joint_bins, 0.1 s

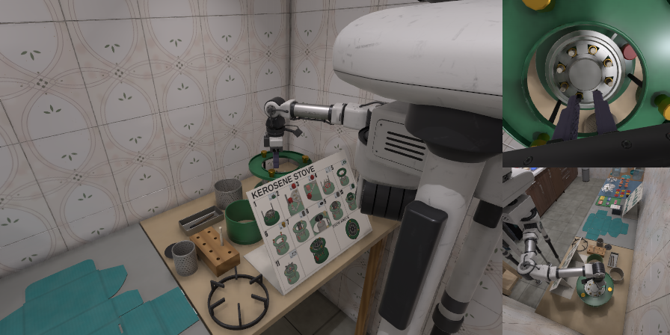R joints 62 92 -90 86 -88 90 -28, 782 -187 175, 0 0 -100, -79 61 0, 21. Torso joints 663. Base. Camera 21 462 671, 73 -51 -45, -59 -80 -5

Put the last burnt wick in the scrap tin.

126 128 128 126 128 128 141 48 128 128 128 128
